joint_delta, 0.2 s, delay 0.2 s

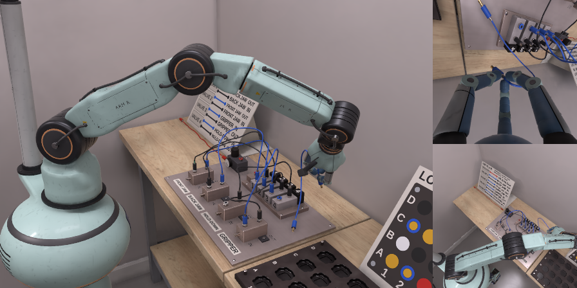R joints 46 53 59 38 75 -122, 541 -356 169, 34 45 -83, 36 75 55, 8, tips 0 -16 147, 9 5 148, -9 5 147. Torso joints 318. Camera -279 -1015 755, 53 73 -44, 81 -59 -2

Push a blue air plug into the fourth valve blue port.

R505488565531494469497t500500500i498500498m502499499
